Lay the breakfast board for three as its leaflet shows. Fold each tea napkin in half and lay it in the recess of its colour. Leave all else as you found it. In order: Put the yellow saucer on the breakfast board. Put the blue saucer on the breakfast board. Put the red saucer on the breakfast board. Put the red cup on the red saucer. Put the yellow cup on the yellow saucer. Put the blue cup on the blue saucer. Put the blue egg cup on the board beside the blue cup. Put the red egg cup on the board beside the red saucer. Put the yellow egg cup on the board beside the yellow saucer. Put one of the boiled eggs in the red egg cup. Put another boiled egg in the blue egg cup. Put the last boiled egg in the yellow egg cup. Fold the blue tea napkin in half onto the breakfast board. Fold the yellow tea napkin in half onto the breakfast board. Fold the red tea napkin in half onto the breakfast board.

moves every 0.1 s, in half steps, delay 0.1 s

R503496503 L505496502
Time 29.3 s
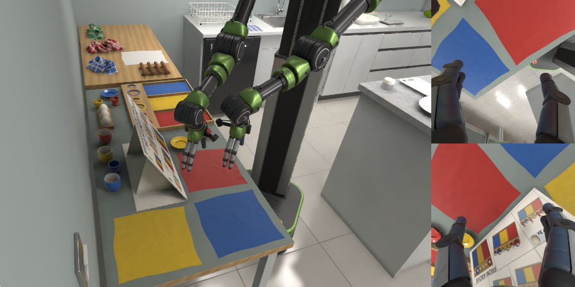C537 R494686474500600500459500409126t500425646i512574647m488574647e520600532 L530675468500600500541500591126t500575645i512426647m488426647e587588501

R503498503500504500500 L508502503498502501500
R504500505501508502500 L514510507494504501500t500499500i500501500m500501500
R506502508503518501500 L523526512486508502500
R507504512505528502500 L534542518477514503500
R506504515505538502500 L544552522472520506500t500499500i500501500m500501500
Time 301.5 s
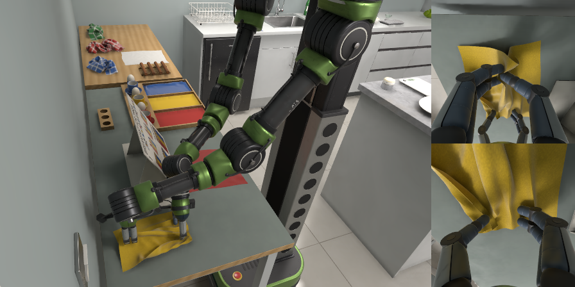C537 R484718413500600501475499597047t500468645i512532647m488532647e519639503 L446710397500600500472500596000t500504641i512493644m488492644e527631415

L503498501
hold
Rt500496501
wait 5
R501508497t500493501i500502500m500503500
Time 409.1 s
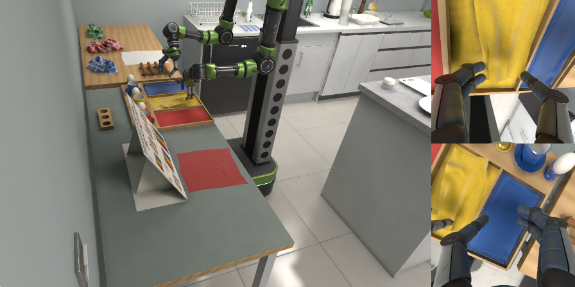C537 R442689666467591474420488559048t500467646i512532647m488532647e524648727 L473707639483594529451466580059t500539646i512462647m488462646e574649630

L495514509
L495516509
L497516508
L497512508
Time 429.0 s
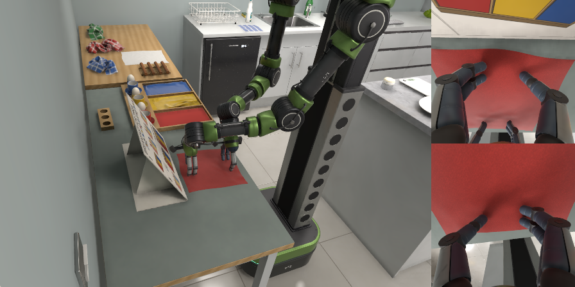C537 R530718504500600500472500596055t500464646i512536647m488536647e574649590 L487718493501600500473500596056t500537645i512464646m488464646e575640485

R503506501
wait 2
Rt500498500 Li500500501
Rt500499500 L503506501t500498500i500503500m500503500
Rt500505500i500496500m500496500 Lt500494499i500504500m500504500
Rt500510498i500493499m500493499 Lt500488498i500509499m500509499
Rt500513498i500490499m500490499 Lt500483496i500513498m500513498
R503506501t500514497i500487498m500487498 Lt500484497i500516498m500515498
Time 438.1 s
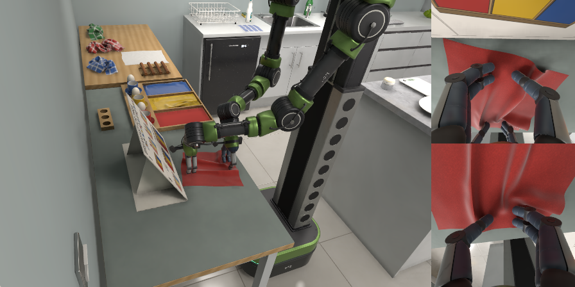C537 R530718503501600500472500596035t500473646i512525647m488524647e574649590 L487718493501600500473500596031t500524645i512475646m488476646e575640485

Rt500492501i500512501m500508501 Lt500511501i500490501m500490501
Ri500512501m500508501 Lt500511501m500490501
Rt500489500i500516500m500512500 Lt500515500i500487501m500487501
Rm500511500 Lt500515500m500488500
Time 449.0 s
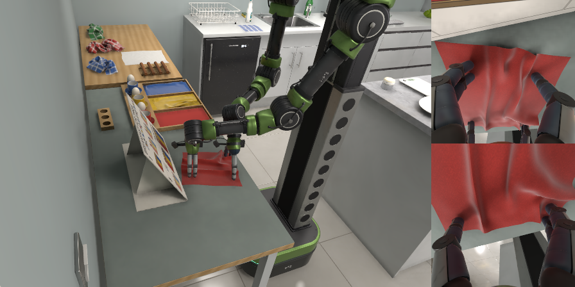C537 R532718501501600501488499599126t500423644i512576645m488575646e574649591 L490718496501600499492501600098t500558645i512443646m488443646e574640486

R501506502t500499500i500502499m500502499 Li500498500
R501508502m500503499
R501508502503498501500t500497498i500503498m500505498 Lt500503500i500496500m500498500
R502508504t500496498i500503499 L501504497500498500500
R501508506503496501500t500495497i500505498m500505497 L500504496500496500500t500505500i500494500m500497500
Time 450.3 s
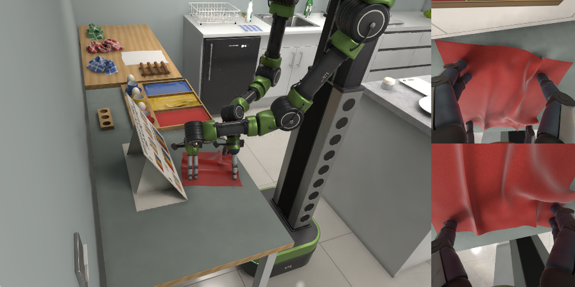C537 R532720503500600502483499598126t500411637i512584640m488585640e575649591 L489718494501600499485501599119t500570645i512432646m488436647e575640486

R502504510t500510505i500494503m500495502 L501502493498492501500m500495499
R502506510500494500500t500508504i500495502m500496501 L501502493498492501500t500502500i500498500m500493499
R500508511500494500500t500504502i500499500m500501500 L501502493500492500500t500501500m500494499
R500508511502492499500t500497498i500505497m500505497 L501500491500492500500t500501501i500496500m500497500
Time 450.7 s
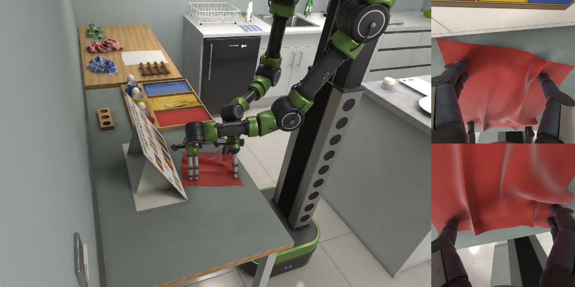C537 R532720504500600501480499598126t500415639i512582641m488582641e575649592 L489718493501600499481501598125t500573645i512432647m488429646e575641486

R500510511502492499500t500496498i500507497m500507497 L501500493500492500500i500496500m500501501
R501510513502492499500t500495497i500508495m500508495 L501502493500492500500t500501501i500494500m500501501
R503508512500492500500i500507496m500507496 L501502493500492500500i500495499
R505506511t500497497i500506495m500505496 L502502490500492500500t500501500i500493499m500498500
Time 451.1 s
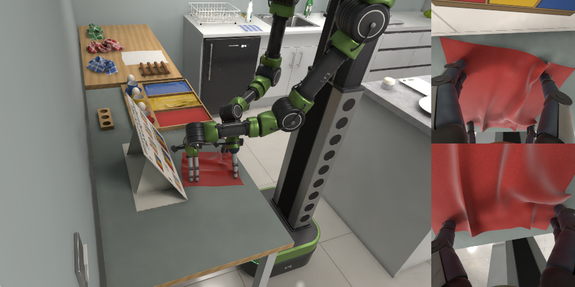C537 R531721506500600501477499597126t500409635i512589637m488589637e575649592 L489718492501600500477501597126t500575645i512429647m488428647e576641485

R504506509502492499500t500498498i500505496m500502498 L502502490500492500500i500494498
Ri500501499m500500499 L501502493500492500500
R502502504m500498501 L502500495t500499501
Rt500504503i500497502m500496503 Li500501500
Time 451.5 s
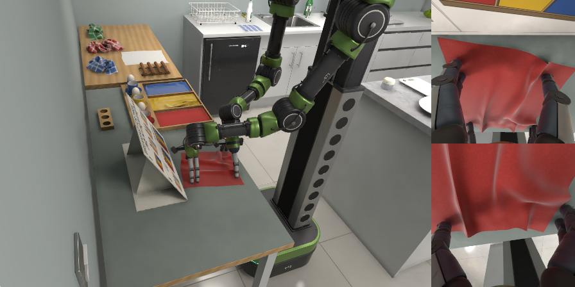C537 R532721507501600501473499596126t500405632i512593634m488591635e575649593 L489718491501600500473500596126t500577645i512423646m488427647e576641485

Rt500508505i500495503m500494504 Lt500498501i500503501
Rt500511506i500493504m500492504 Lt500497501
Rm500493504 Lm500499500
Rt500507504i500497502m500495503 Lt500497501
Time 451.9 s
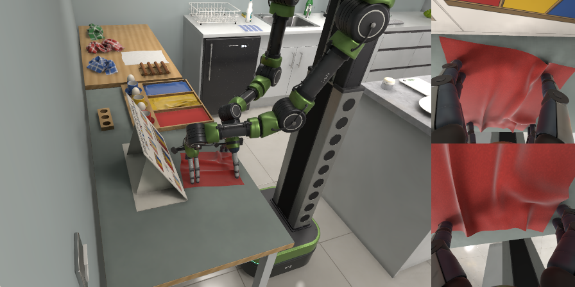C537 R532721507501600501473499596126t500409634i512588637m488587638e575649593 L489718491501600500472500596126t500577645i512425646m488426647e577641485

Rt500503502i500499500m500498501 Lt500497501
Rt500501502i500501500m500499501
R502502504t500501501i500502499m500500501 Lt500497501
R502498504
R501490502t500502501i500500501m500499500
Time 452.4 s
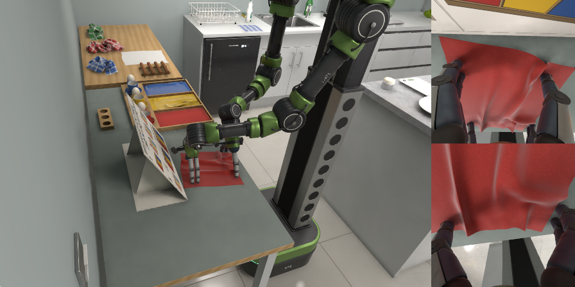C537 R532721507501600501473499596126t500409635i512589637m488587639e575649593 L489718491501600500472500596126t500576645i512425646m488425647e577641485

R503480501501500502500t500503502i500499501m500498500
R504472498t500507505i500495503m500496502 Lt500497501
R504468494t500511506i500492504m500492504 Li500501500
R504472489500502500500t500500501i500497502m500501500
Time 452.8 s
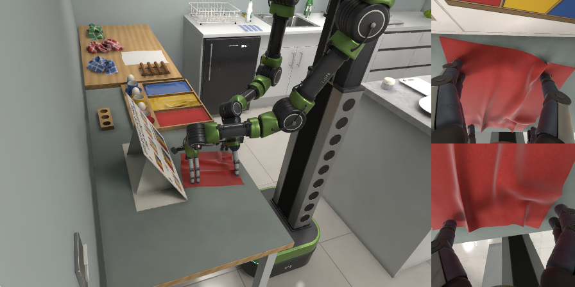C537 R532717507500600502473498596126t500415639i512585639m488582641e576649593 L489718491501600500472500596126t500575645i512425646m488426647e577641485

R504474483t500504504i500494505m500496504 Lm500501499
R505476481500504500500t500507505i500492506m500493505
R505478481t500512506i500489506m500490506
R504480485t500506503i500496502m500497502 Lm500499500
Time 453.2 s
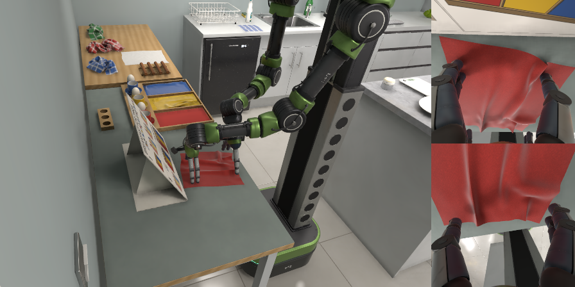C537 R532713504500600502474498597126t500422644i512577645m488576645e575649592 L489718491501600500472500596126t500575645i512426646m488427646e577641485

R504486489t500513505i500491503m500491503 Lt500497502
Rt500504501i500496501m500496501
R503496497t500502500i500497501m500498500
Rt500507501i500492502m500495502
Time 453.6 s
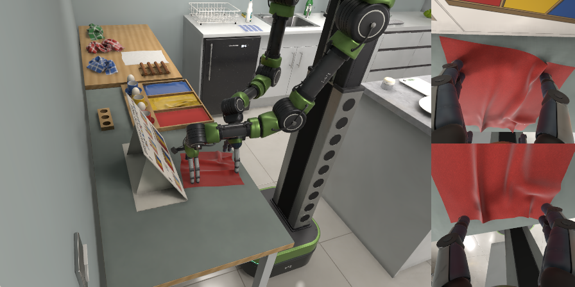C537 R533712503500600502475498597123t500430647i512571647m488570647e575649592 L489718491501600500472500596126t500575646i512426646m488425646e577641485

Rt500498499i500501500m500501500
Rt500505501i500495501m500495501
Rt500495499i500503499m500501499 Lt500498501
Rt500497499i500502499
Rt500495499i500504499m500504499
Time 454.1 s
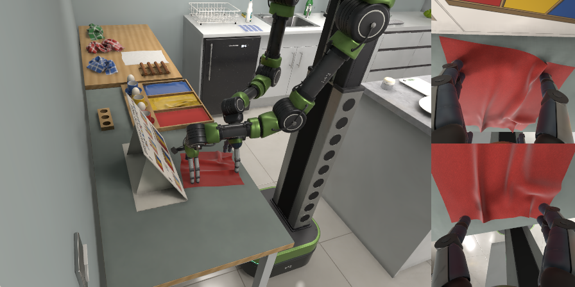C537 R533711503500600502475498597118t500432647i512567648m488568648e575649591 L489718491501600500472500596126t500575646i512426646m488426646e577641485

Rt500496499i500504499m500504499
Rt500496499i500504499m500504499 Lt500498500
hold
Rm500502500
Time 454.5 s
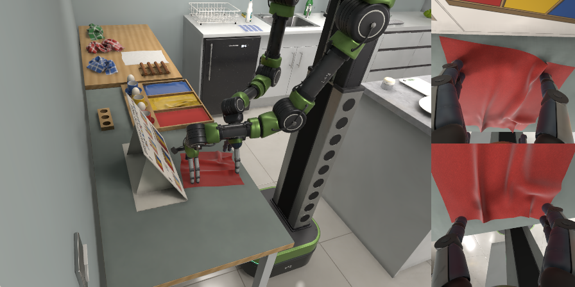C537 R533711503500600502475498597126t500425645i512573646m488573647e575649591 L489718491501600500472500596126t500575645i512426646m488426646e577641485

hold
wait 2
R501500497t500503501i500498501m500498501
R502500495t500508503i500493502m500494502 Li500501501
R502502488t500505500i500494500m500492500 L500500500497500499500
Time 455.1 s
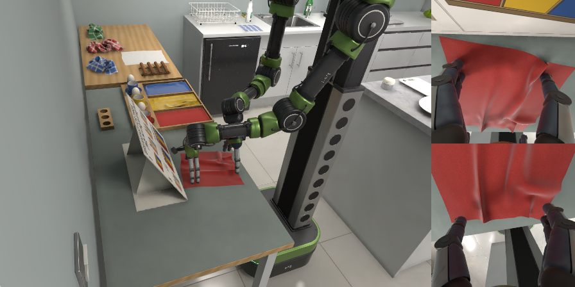C537 R533712502500600502475498597126t500428646i512572647m488572647e574649591 L489718491501600500472500596126t500575645i512426646m488426646e577641485

R504504483t500507499i500492499m500490499
R504504479t500508498i500491499m500492498
R504504479t500510499i500489499m500491499 L500502500497500499500
R503504477t500511500i500488500m500489500
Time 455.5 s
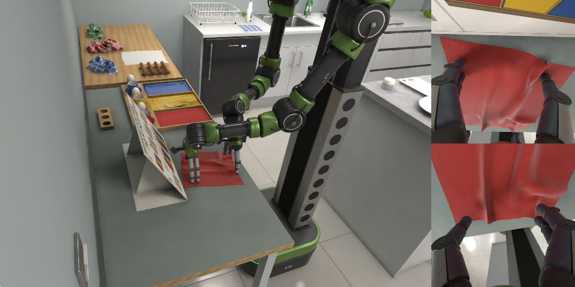C537 R533712499500600502475498597104t500438645i512560647m488560647e573649589 L489718491501600499472501596126t500576645i512426647m488426646e576641485

R503506477500502500500t500512500i500488500m500488500 L500500500496500500500
R502510480t500512500i500487500m500488500 Lt500497502
R504514483t500512500i500489500m500488500
R502514490t500505500i500496500m500496500 Li500499500
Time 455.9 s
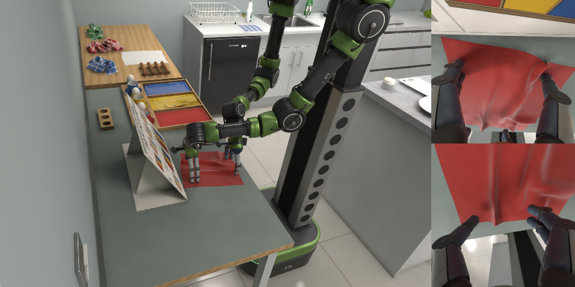C537 R533714496500600502475498597076t500453645i512545646m488546647e572649586 L489718491501600499473502596126t500576645i512427647m488426646e576641485

R502514495t500514499i500490500m500489500 L503502501496500500500
R502514499t500503500i500498500m500498500 Lt500496501
R503514501t500511499i500490499m500491499 L501502502
R503512501t500497500i500502500m500502500 L501502502495500498500
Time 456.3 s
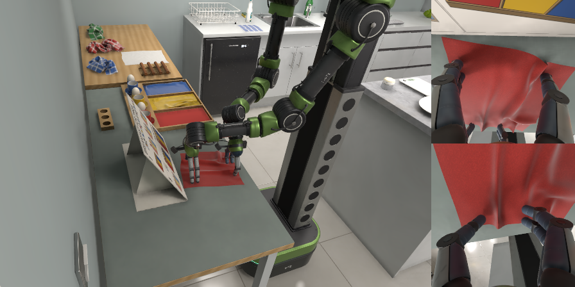C537 R533716495500600502476498597060t500461645i512539646m488539647e571649585 L489718491501600498473502596126t500575645i512425647m488426646e577641485

R503512501m500502500 L503500501
R500510500
R500510500
R500508500 Lt500496502
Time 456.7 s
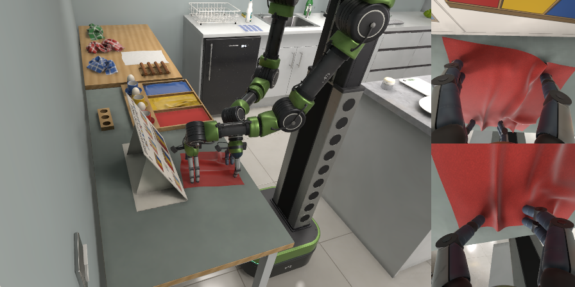C537 R534718495501600502475499597064t500460645i512541646m488541647e571649585 L489718491502600497473503596126t500575645i512425647m488426646e576641486

Rt500497501 L502502499
R500508500 L502502499497500499500
Rt500496501
Rt500495501
hold
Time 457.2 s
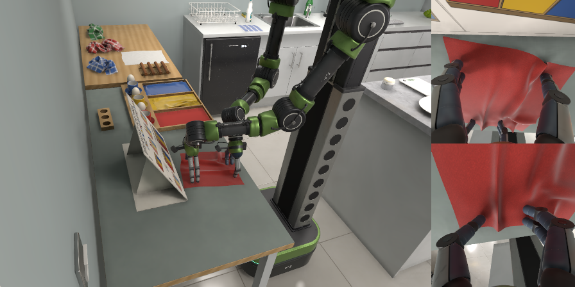C537 R534718495501600501475499597064t500460645i512541646m488541646e571649585 L489718491502600496473504596126t500575645i512425647m488426646e576641486

R501508502503500501500t500494500 L502502499497500499500
hold
Rt500493500 L502504499
R500510500t500493501
R502510499500500500500t500492501i500502501m500502501 L501504502
Rt500491501
R501510497t500490501i500503501m500504501
R501512497t500492500i500503500 L499504503
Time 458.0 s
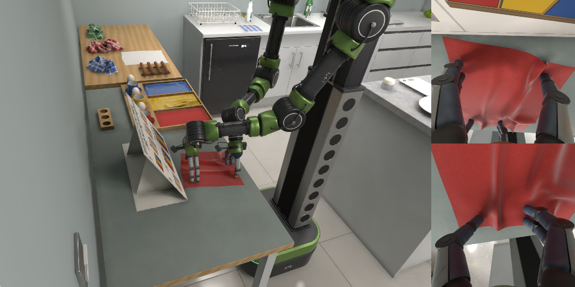C537 R534718495501600501475499597069t500456646i512542647m488542647e571649585 L489718491502600497473504596126t500575646i512425647m488426646e576641486

R501512497t500491500i500504500m500505500
R501512497i500504500 L498504505
Rt500490499i500505500m500506500
R503510497t500490499i500505500 L498504505
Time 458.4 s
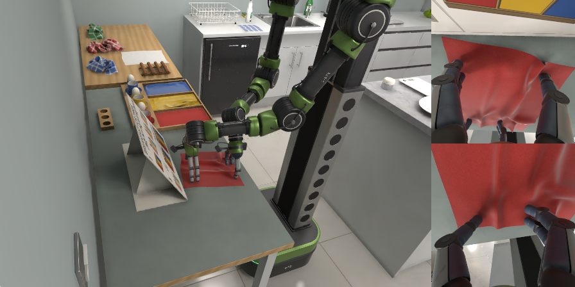C537 R534718494501600501476499597074t500454646i512545647m488545647e571649585 L489717492502600497473503596126t500573646i512425647m488426646e576641486

Rt500490499i500506500m500506500
R502510499m500506500 L498506505t500499500
Rt500494500i500505500m500506500 L498506505t500501500
R503510501t500496500i500505500 L496506506
